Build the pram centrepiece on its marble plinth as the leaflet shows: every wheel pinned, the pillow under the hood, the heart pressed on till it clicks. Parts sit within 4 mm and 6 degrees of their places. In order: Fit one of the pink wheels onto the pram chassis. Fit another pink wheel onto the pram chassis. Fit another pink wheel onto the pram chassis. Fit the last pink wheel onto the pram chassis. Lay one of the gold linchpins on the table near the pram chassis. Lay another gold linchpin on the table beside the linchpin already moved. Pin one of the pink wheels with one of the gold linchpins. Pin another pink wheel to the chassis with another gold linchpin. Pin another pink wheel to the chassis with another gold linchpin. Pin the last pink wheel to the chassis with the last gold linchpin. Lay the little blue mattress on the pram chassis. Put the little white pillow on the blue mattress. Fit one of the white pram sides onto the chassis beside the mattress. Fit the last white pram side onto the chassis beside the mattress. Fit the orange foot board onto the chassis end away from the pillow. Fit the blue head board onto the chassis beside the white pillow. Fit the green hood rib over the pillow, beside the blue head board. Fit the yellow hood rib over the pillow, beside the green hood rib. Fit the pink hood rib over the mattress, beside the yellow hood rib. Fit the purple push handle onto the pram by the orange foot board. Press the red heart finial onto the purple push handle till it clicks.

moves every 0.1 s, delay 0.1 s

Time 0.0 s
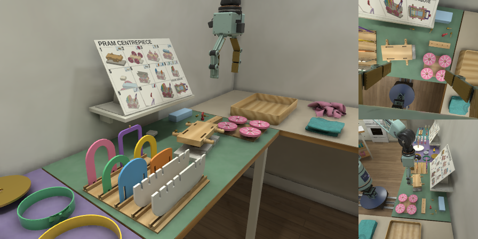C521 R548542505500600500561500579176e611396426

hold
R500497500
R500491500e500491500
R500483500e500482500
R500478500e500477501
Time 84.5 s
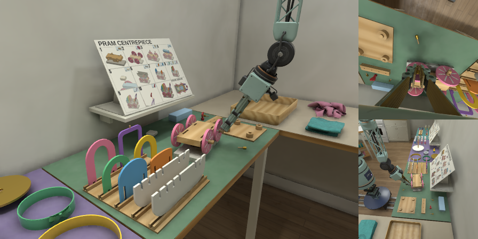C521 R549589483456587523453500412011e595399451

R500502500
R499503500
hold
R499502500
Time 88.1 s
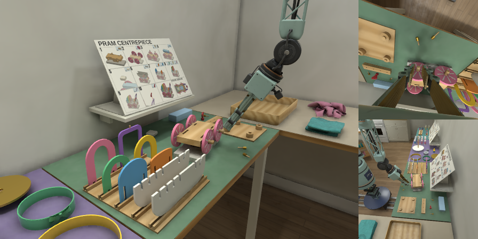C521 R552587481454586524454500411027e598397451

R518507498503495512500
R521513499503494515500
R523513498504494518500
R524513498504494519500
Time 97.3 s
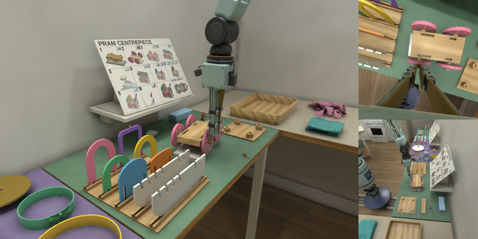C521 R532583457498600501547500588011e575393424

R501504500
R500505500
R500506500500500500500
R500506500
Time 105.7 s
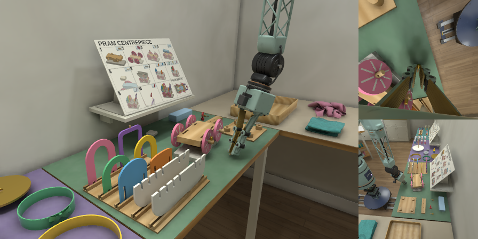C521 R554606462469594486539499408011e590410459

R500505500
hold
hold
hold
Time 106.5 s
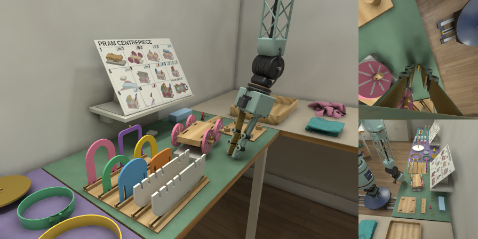C521 R554608462469594486539499408025e589411460

hold
hold
R502493501
R504487502500500501505
R506483502
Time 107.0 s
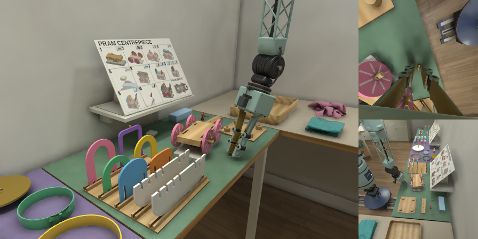C521 R554606462469594487539500408025e590411460

R507485502500501502500
R508490501499502505500
R509496501497502509500
R512502502495503515500
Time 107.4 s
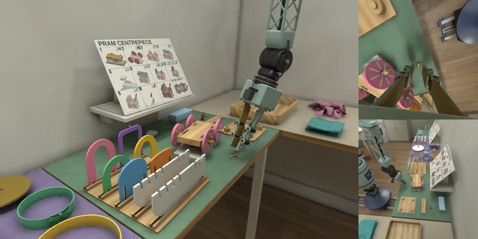C521 R557600463464592487537501407030e596405459

R515504501494505520500
R518503502493506524500
R518504502493506525500
R519504503493507525500
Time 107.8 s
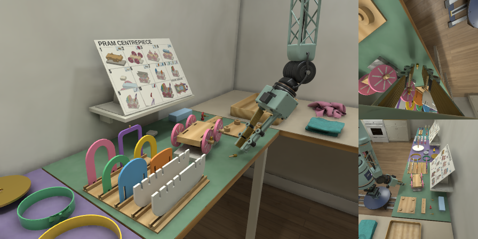C521 R563602463439578484530504405030e611415476

R518503502493507525500
R517503502493506525500
R517503502493505525500
R517503502493505524500
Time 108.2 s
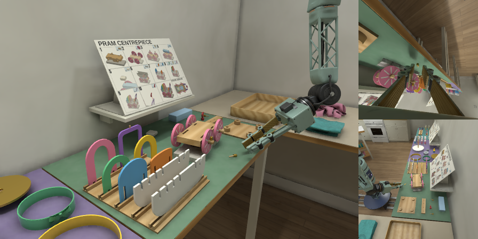C521 R571603464416553486519504402030e634439497

R516503501494505522500
R513503500495505519500
R506504500496504515500
R499504499497503511500
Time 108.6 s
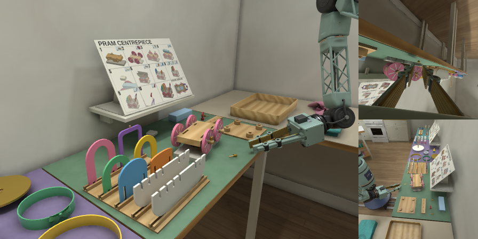C521 R577604464404527489512501401030e654466510

R493505498
R491504498499501503500
R493502499
hold
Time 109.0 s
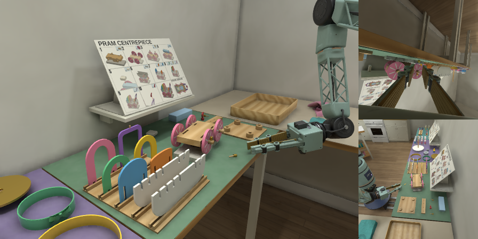C521 R574605464402520490510500400030e654478513

hold
hold
hold
R497502498
R492503497500501500500
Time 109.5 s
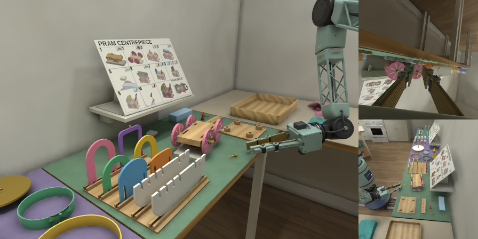C521 R574605464402519491509500400030e654478513

R486505496500503500500
R483505496500503500500
R482506497500502501500
R482506498
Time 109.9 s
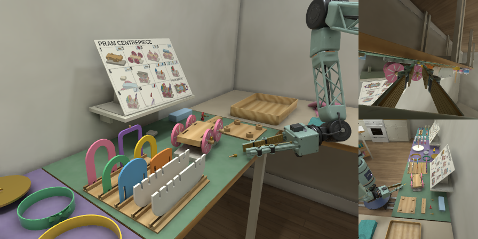C521 R569607463402520493507500400030e647482513

R482506498500501500500
R483505498
R486504499
R490503499
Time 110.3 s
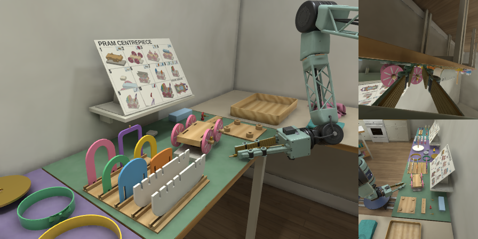C521 R561610462402519494506500400030e636485512

hold
R498501500
hold
R499501500500500500490
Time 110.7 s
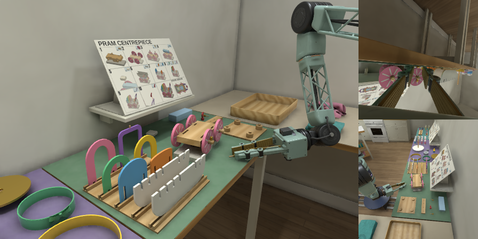C521 R559610462402519494506500400030e633485512

R499501500500500500490
R499501500500500500490
hold
R499501500500500500490
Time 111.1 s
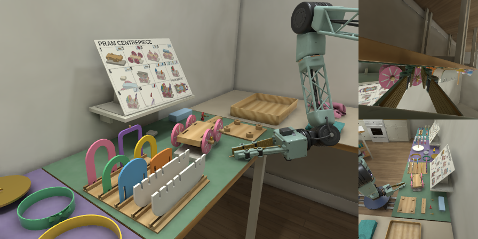C521 R558610462402519494506500400020e632486512

R500501500500500500490
R500501500500500499487
hold
hold
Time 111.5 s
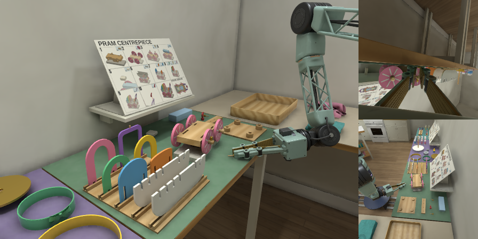C521 R558610462402519494506500400011e632486512

R500501500500500500500
hold
hold
R500495500
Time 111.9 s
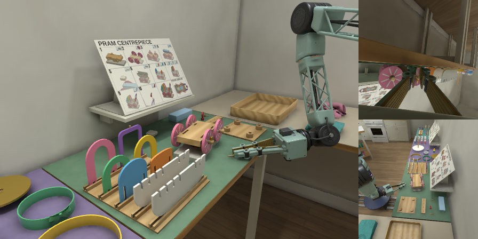C521 R558610462402518494506500400011e632486512

R500487501499499500500
R498480502495496500500
R495475504491493501500
R492470507487489501500
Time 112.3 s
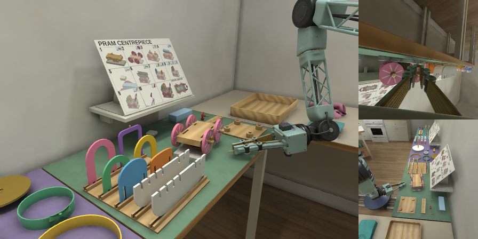C521 R558604462402518491508495400011e632480511

R491465509486486500500
R489465510486483497500
R486467512488482494500
R484472513491482490500
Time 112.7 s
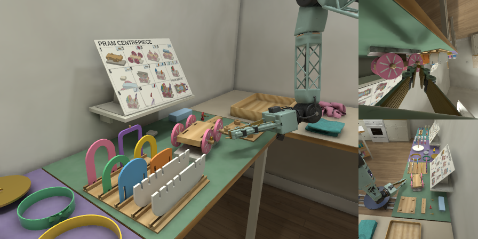C521 R553590466407516467529475408011e630461506

R482475514493483487500
R481477515495485485500
R479479515497486482500
R479480514499487480500
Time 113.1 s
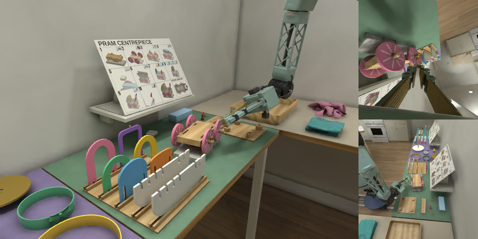C521 R546579472423529442544458421011e621442496

R479480515502489478500
R479479516504492476500
R479480515505495475500
R479480515507498475500
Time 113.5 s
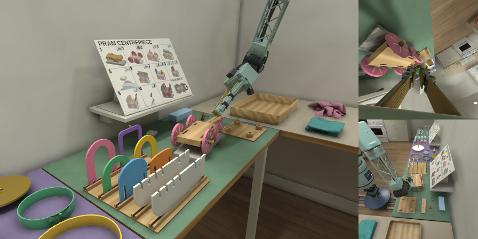C521 R538571479447551433540445427011e608428483

R479480516509500475500
R479480516511502475500
R479481516512504476500
R479481515514506477500
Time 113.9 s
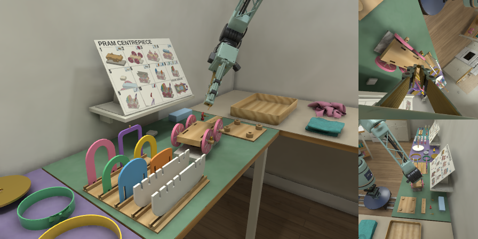C521 R529562487470574440518443420011e597415469

R479481515515508478500
R479485515516510479500
R479492516516512481500
R479504516516513482500
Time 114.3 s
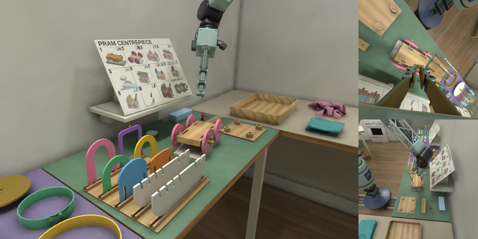C521 R521555494490591459491458410011e588407455

R479516516516513483500
R479533514515513485500
R480544513515512486500
R483546512513511489500
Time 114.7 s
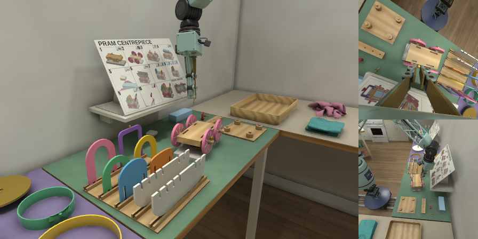C521 R512563501507597478466481408011e575412449

R486541509512509492500
R492534506509506495500
R497529501506503497500
R501522499
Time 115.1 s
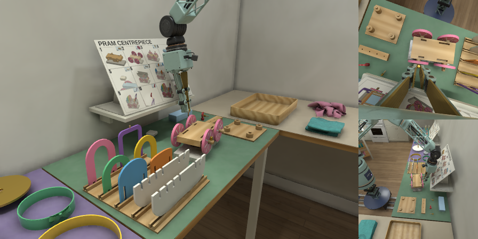C521 R506578505517598489454498411011e563425449

R502516498
R502509498
R501503499
R501500499500501500500
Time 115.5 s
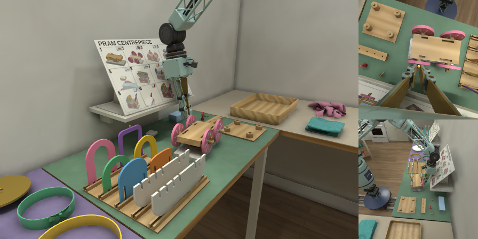C521 R507584505517598491454500411011e560428450

hold
hold
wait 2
R499501500
R499503500
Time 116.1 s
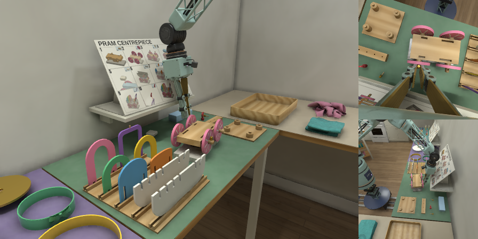C521 R507583505517598491453500412011e561427449

R500505500
R500505500
R500505500
R500505500
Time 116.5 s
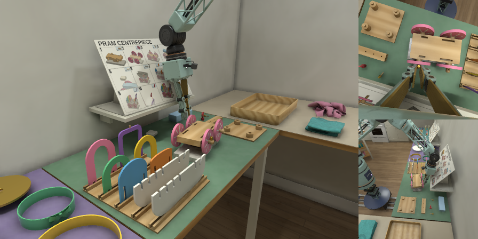C521 R507585505517598491453500412011e560429450

R500506500500500501500
R500506500
R500506500
R500506500
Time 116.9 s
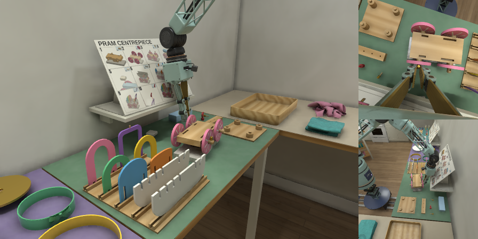C521 R507588505516598491453500412011e560430450

R500505500
R500505500
R500503500
hold
